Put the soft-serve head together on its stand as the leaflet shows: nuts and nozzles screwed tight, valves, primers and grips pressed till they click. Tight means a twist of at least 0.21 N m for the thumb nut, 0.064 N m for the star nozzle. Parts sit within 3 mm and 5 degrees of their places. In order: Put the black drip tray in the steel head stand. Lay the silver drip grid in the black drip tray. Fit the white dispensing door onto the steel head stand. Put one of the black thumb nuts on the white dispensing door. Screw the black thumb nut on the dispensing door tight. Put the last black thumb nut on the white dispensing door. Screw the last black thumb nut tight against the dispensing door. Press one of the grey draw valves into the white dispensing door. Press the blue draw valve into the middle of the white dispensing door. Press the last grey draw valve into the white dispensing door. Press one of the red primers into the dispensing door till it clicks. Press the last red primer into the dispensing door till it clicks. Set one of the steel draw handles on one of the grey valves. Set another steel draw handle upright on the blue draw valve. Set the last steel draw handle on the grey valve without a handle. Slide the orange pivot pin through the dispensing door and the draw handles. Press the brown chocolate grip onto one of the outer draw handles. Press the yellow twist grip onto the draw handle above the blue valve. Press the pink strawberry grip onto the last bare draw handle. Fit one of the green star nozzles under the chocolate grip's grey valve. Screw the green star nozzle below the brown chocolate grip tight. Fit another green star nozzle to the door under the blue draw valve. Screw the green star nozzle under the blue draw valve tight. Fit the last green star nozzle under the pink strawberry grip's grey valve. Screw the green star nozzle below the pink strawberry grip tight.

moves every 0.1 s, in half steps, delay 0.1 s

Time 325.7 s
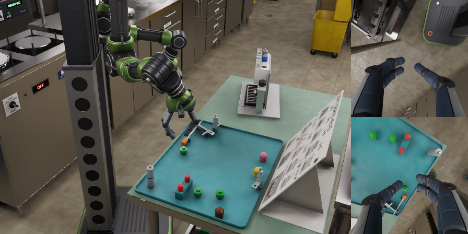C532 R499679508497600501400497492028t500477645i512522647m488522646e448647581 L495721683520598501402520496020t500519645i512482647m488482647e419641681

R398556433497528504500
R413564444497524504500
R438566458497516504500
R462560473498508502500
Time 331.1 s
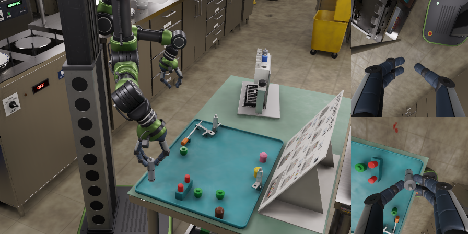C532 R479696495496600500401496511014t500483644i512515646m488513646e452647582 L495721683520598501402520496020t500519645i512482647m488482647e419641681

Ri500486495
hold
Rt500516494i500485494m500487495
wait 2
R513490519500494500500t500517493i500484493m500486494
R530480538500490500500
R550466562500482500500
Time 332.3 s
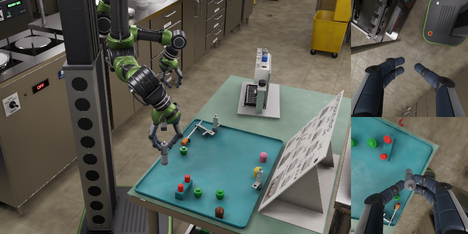C532 R491688510495600499400495495014t500483644i512515646m488513646e447646588 L495721683520598501402520496020t500519645i512482647m488482647e419641681

R581450604502462498500
R583450602502460498500
R584448600502460498500
R586446601502458498500
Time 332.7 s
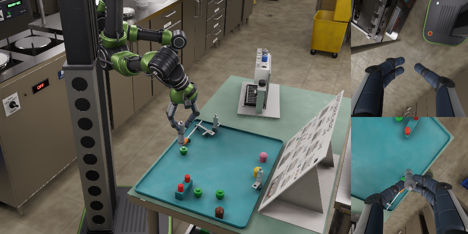C532 R505679527495600498404495473014t500483644i512515646m488513646e440645590 L495721683520598501402520496020t500519645i512482647m488482647e419641681

R588446601502458498500
R588448599502456498500
R588450599502456498500
R586450599502454498500
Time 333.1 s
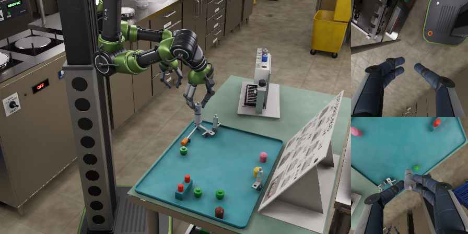C532 R520671544496600497414495450014t500483644i512515646m488513646e439646581 L495721683520598501402520496020t500519645i512482647m488482647e419641681

R584448600502454498500
R583450602502454500500t500517493i500483493m500486494
R583452604502454500500
R585452607502454500500
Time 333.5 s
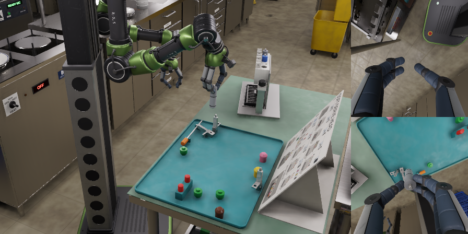C532 R534662561497600496430495429014t500483644i512515646m488513646e449648573 L495721683520598501402520496020t500519645i512482647m488482647e419641681

R585452607502456498500
R585454605502456498500
R585456603502456498500
R585458603502456500500
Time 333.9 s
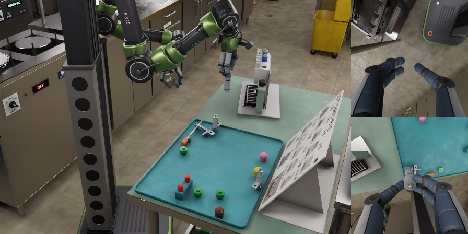C532 R548655579498600495451495413013t500483644i512515646m488513646e467647570 L495721683520598501402520496020t500519645i512482647m488482647e419641681

R587460603502458500500
R587462605502458498500
R586464607502460498500
R586468607500460498500
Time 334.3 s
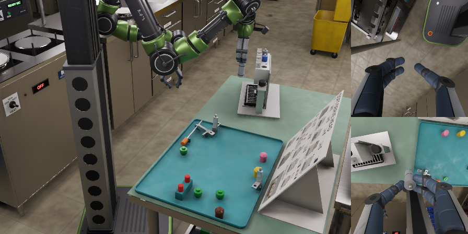C532 R563649597499600495475495403013t500483644i512515646m488513646e487641574 L496721683520598501402520496020t500519645i512482647m488482647e419641681

R587474605500464498500
R580480600502466498500
R571486590502472498500
R558492573502476498500
